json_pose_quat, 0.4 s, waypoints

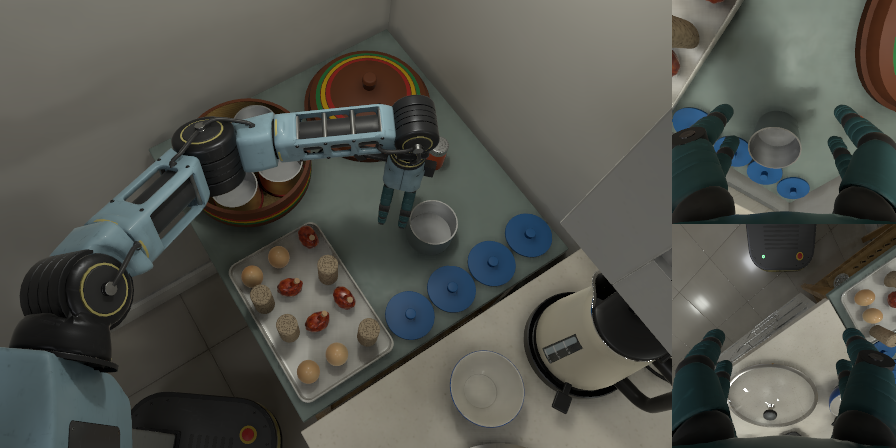R 348 17 1099, 0 0 -100, 0 100 0, 112, tips 19 -66 131, 19 66 131, -19 66 131, -19 -66 131. L 461 543 970, 0 -2 -100, 16 99 -2, 98, tips 19 57 131, 19 -58 131, -19 -57 131, -19 57 131. Base. Camera 383 92 1898, -3 38 -93, 100 8 0
{"right": {"position": [0.348, 0.017, 1.099], "rotation": [0.000, 0.000, -1.000, 0.002], "gripper": 0.112, "thumb": [0.019, -0.066, 0.131], "index": [0.019, 0.066, 0.131], "middle": [-0.019, 0.066, 0.131], "ring": [-0.019, -0.066, 0.131]}, "left": {"position": [0.461, 0.543, 0.970], "rotation": [0.001, -0.081, -0.997, 0.009], "gripper": 0.098, "thumb": [0.019, 0.057, 0.131], "index": [0.019, -0.058, 0.131], "middle": [-0.019, -0.057, 0.131], "ring": [-0.019, 0.057, 0.131]}, "base": [0.000, 0.000, 0.000]}

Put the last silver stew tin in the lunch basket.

{"right": {"position": [0.349, 0.016, 1.098], "rotation": [0.001, 0.000, -1.000, 0.001]}, "left": {"position": [0.534, 0.515, 0.961], "rotation": [-0.001, -0.089, -0.996, 0.000]}, "base": [0.000, 0.000, -0.001]}
